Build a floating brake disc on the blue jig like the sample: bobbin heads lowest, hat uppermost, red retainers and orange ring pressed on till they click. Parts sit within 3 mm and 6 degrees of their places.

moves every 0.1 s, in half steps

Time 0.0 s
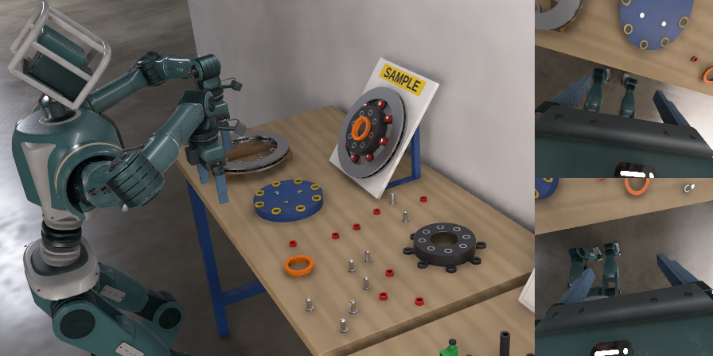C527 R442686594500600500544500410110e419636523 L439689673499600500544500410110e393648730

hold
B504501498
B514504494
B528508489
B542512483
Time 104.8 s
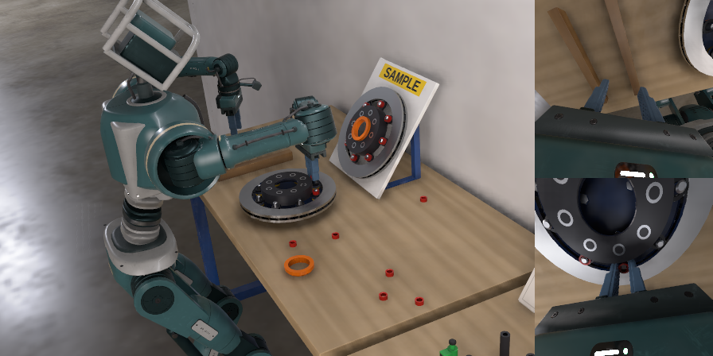C527 R500731686500600501460499592017e505658612 L444711740500600500485500401052e383665782

R500524500
R500514500
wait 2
R500502500
R500498500
R500496500
hold
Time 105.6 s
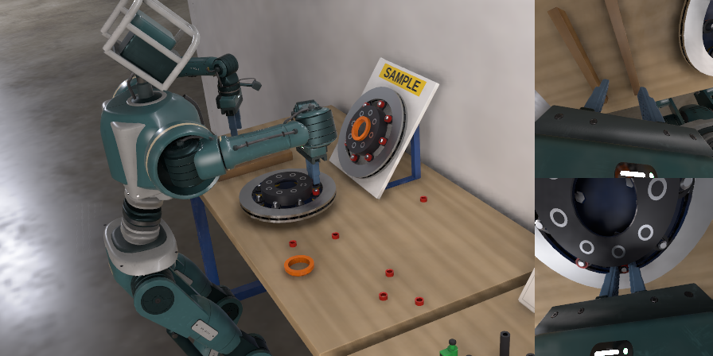C527 R500734686499600501461499592017e505659612 L444711740500600500485500401052e383665782

hold
R500496500500500500515
R500496500500500500512
hold
hold
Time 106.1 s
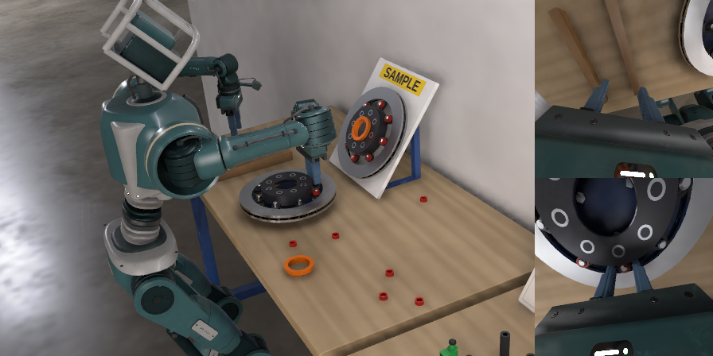C527 R500733686499600501461499592029e505659612 L444711740500600500485500401052e383665782

R499488499
R500468497
R507452479500500500513
R519448449
R530460420
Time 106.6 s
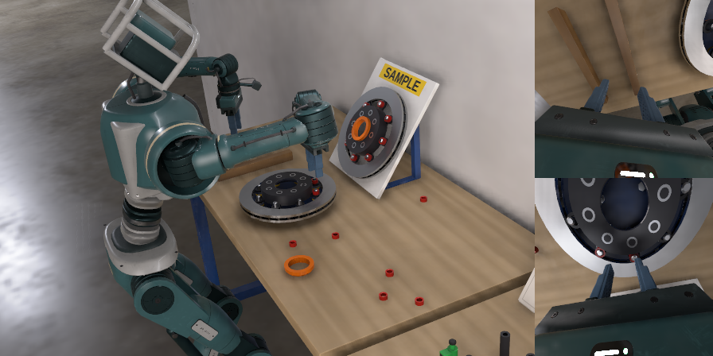C527 R502724678499600501461499592042e506654606 L444711740500600500485500401052e383665782

R535484403
R536504396
R538512395
R538512395e483502408
R538512395
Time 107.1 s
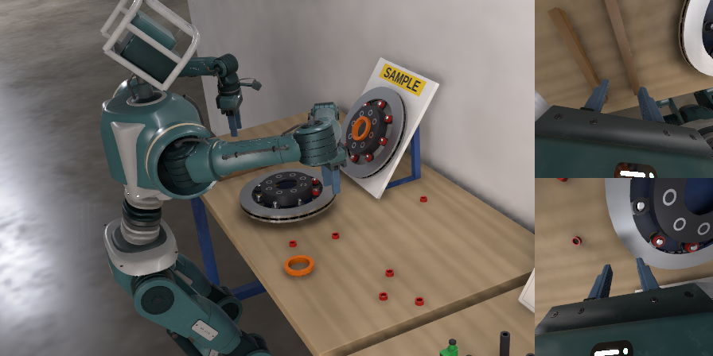C527 R512725651499600501461499592042e504654579 L444711740500600500485500401052e383665782

R538510395
R538512395
R538512395
R539512396497500500500
R539510396
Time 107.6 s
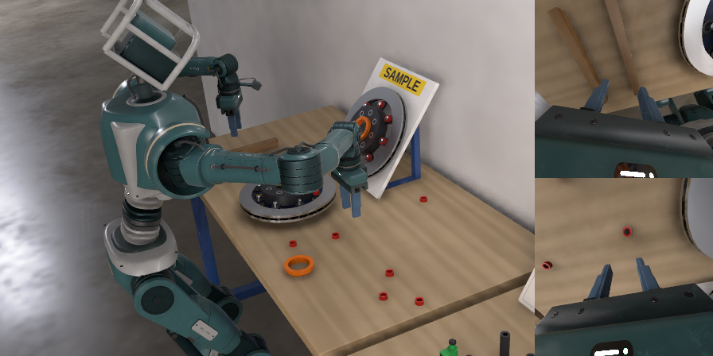C527 R523728623500600500461500592042e494658557 L444711740500600500485500401052e383665782

R536510396
R536510396500500500500e455510443
R539512396e457508450
R539512396e462506461
R538512395e464508465
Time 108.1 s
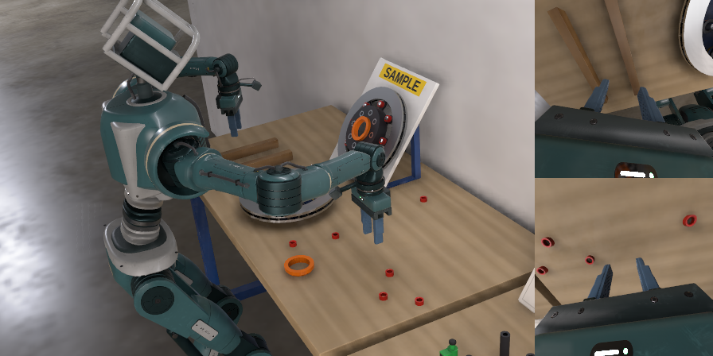C527 R533730595499600500461500592042e483661542 L444711740500600500485500401052e383665782

R538510397
R538510395
R538510395
R539510396
R538510400
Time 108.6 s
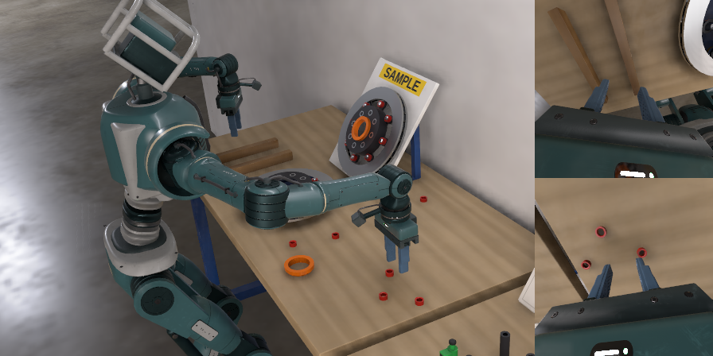C527 R543733568499600500461500592042e476664537 L444711740500600500485500401052e383665782

R536510402
R532510412
R524508434
R515504459
hold
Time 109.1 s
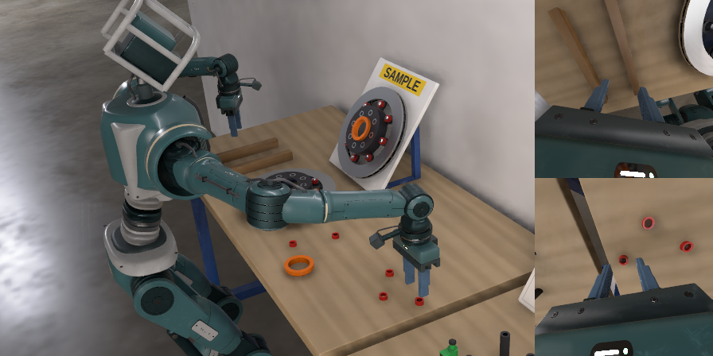C527 R550735550499600500461500592042e477665537 L444711740500600500485500401052e383665782

hold
hold
hold
R504520501499500499494
R507538501
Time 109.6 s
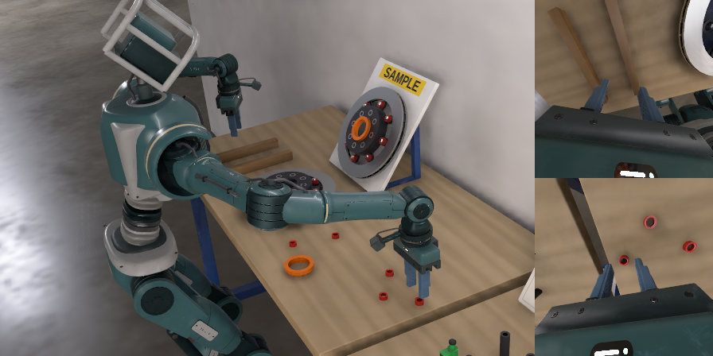C527 R550738550500600499461501592036e477665537 L444711740500600500485500401052e383665782

R507546501
R504540501501500499476
R500526500
hold
R500502500
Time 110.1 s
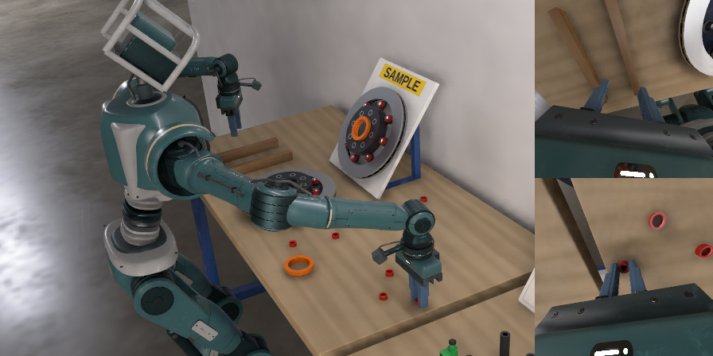C527 R551745550500600500461501592018e479667539 L444711740500600500485500401052e383665782

R500502500
Re504494501
R500502500500500500490
hold
hold
hold
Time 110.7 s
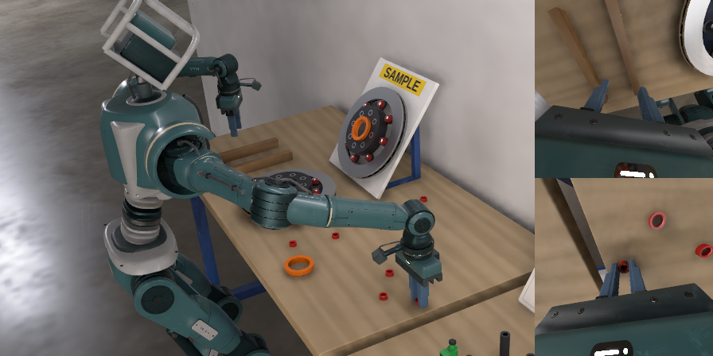C527 R551745550500600500461501592017e480666539 L444711740500600500485500401052e383664782

R496482504
R489462514
R468456542
R448464569
R435476585
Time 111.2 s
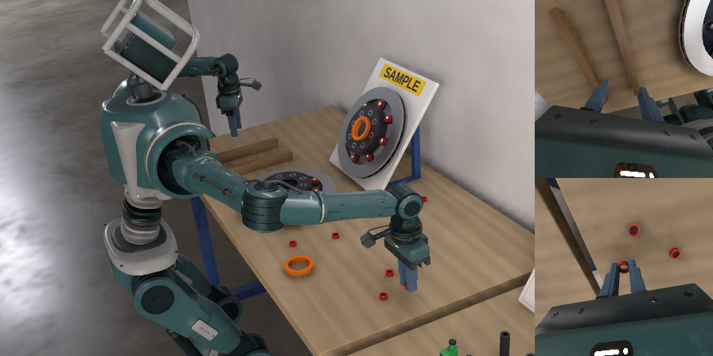C527 R544737559501600499461501592017e474665535 L444711740500600500485500401052e383665782

R431484589500500503500
R430488590
R431488592
R430490590
R431490592
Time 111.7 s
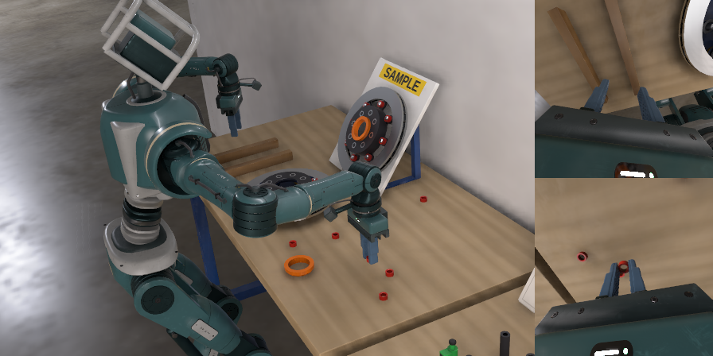C527 R526733582501600499461501592017e471665532 L444711740500600500485500401052e383664782

R431490592
R432488590
R430488590
R430490590
R432490590e549472544
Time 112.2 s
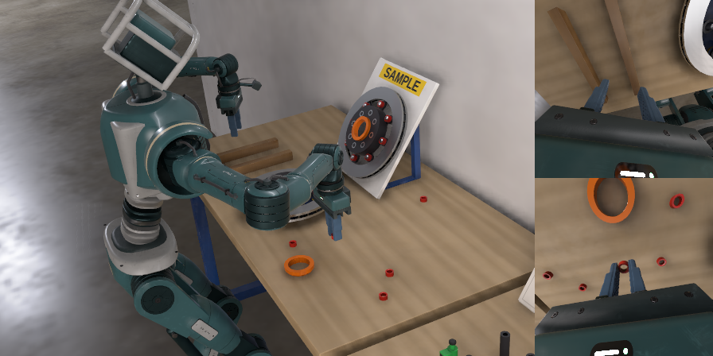C527 R507730606500600500461501592017e478664538 L444711740500600500485500401052e383664782

R431488592
R432486590
R430488590
R431488592
R432488590e559474604
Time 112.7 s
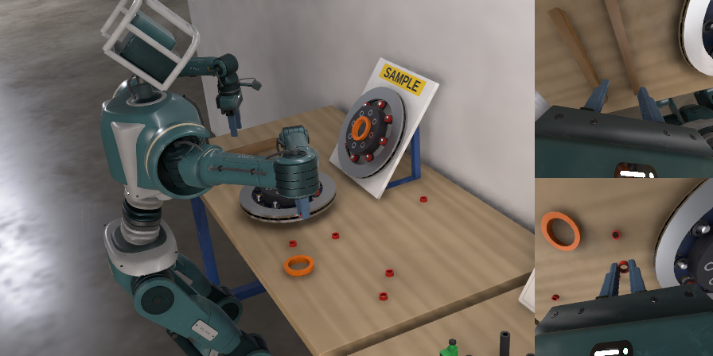C527 R489727630500600500461500592017e494658556 L444711740500600500485500401052e383665782

R432490590e553476612
R432488590
R431488592
R431490592
R432494590
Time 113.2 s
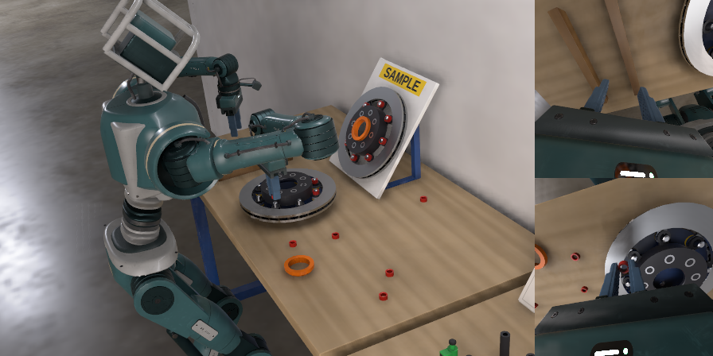C527 R470724654499600500461500592017e505653589 L444711740500600500485500401052e383665782

R435500585e502492622
R450512563
R470522540
R489518517
hold
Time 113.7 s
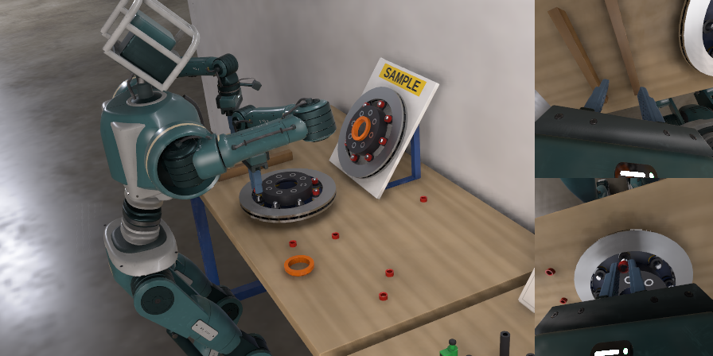C527 R459727668499600500461499592017e505654610 L444711740500600500485500401052e383665782

hold
hold
R500510500
R500520500
R500526500
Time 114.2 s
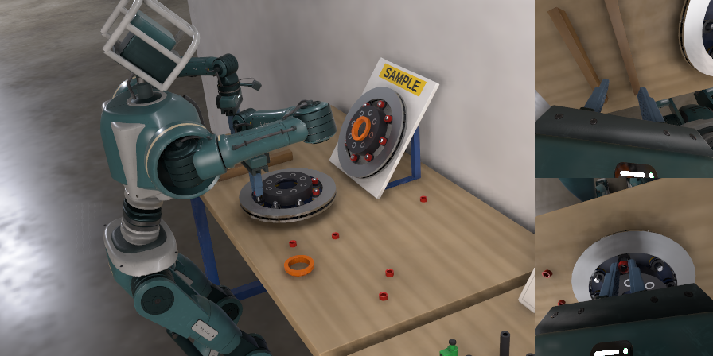C527 R459729668499600500461499592017e505655610 L444711740500600500485500401052e383665782

R500524500500500497500
R500524500
R500524500
hold
R500508500
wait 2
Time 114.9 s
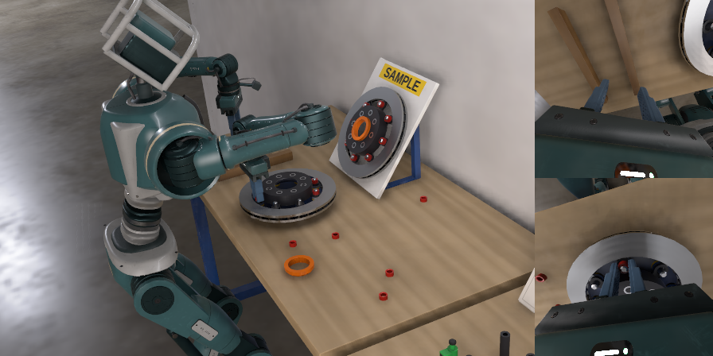C527 R459734668500600500461500592017e505658612 L444711740500600500485500401052e383665782

R500502500
R500498500
R500496500
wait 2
R500496500500500500515
R500496500500500500512
hold
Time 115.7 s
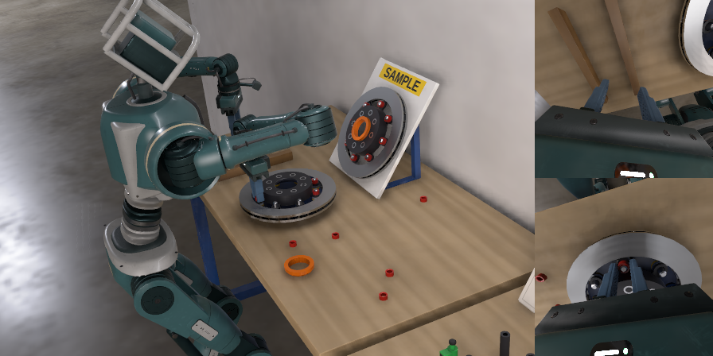C527 R459733668500600501461499592026e505658611 L444711740500600500485500401052e383665782

hold
R500492500
R501474499
R507458484500496500513
R518454459500494500500
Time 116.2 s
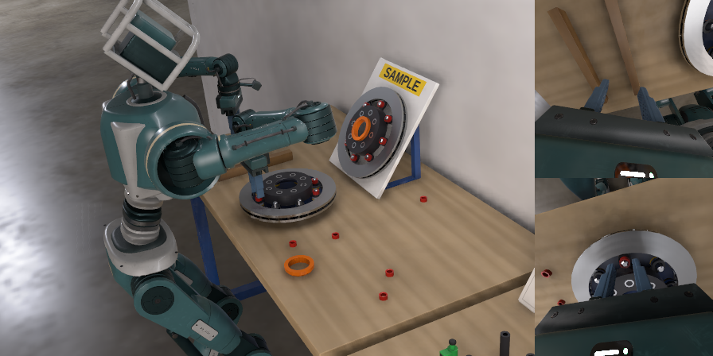C527 R460728667500600500460500591035e505655609 L444711740500600500485500401052e383665782

R528468436499490501500
R537494419499488501500
R539514413500486500500e492504390
R538524412500486500500
R538526412500486500500
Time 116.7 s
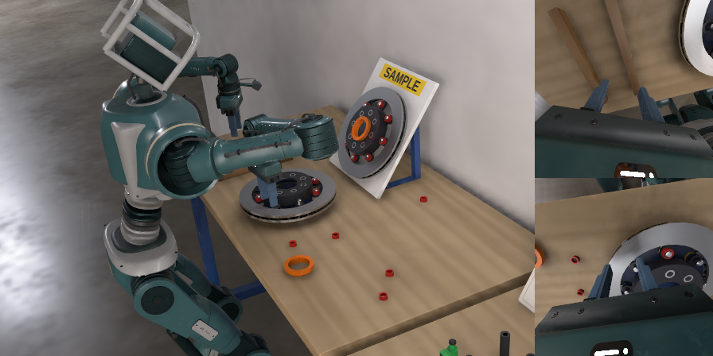C527 R469727647500600501450499586042e504654582 L444711740500600500485500401052e383665782

R539526410499486499500
R539526413499486499500
R537526416497486500500
R531522427499488501500
R524514446500492500500e455508440
